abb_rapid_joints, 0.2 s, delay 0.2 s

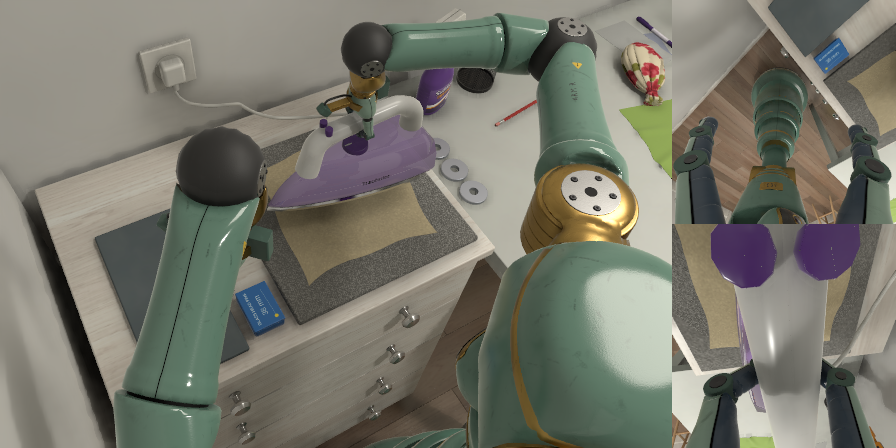R joints 89 89 -85 114 82 -92 70, 316 -383 972, 2 -13 -99, 70 -70 10, 0, tips 0 -4 92, 0 2 92. L joints 99 14 -67 96 -82 114 -5, 358 -17 1108, 0 0 -100, 0 -100 0, 83, tips 0 50 96, 0 -49 97. Torso joints 380. Camera 216 251 1642, 10 -56 -82, -96 -27 6
T_ROB_R: MoveAbsJ [89.4,89.1,-85.0,114.0,82.5,-92.4,70.1], vmax, fine, tool0;
T_ROB_R: g_MoveTo 0.0;
T_ROB_R: Set_thumb [0.0,-3.8,92.1];
T_ROB_R: Set_index [0.0,2.1,92.2];
T_ROB_L: MoveAbsJ [99.1,14.1,-66.8,96.3,-82.2,113.5,-5.3], vmax, fine, tool0;
T_ROB_L: g_MoveTo 83.2;
T_ROB_L: Set_thumb [0.0,49.7,96.4];
T_ROB_L: Set_index [0.0,-49.3,96.7];
Set_torso [380.0];

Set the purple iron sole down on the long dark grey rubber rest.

T_ROB_R: MoveAbsJ [89.5,84.7,-84.3,113.6,82.0,-93.1,67.0], vmax, fine, tool0;
T_ROB_R: Set_thumb [0.0,21.3,69.9];
T_ROB_R: Set_index [0.0,-31.0,53.9];
T_ROB_L: MoveAbsJ [99.1,14.2,-66.8,96.3,-82.2,113.5,-5.3], vmax, fine, tool0;
